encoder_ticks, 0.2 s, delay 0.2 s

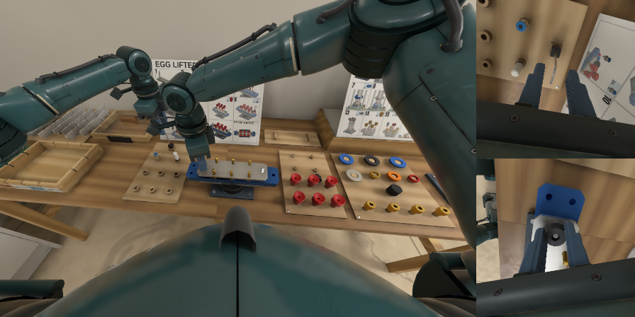R joints 114 -8 -116 83 119 -66 150, 402 104 101, 1 1 -100, 94 33 1, 23. L joints 87 40 -83 75 86 -94 -60, 557 261 107, 0 0 -100, 100 -7 0, 29. Torso joints 318. Base. Head 0 49. Camera 108 0 455, 66 0 -75, 0 -100 0
3346,1957,727,2998,3404,1300,3757,23,3035,2507,1107,2906,3028,976,1371,29,318,0,0,2048,2047,2602

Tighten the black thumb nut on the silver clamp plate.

3347,1960,728,3001,3405,1304,3767,36,3035,2507,1107,2906,3028,976,1370,29,318,0,0,2048,2047,2602
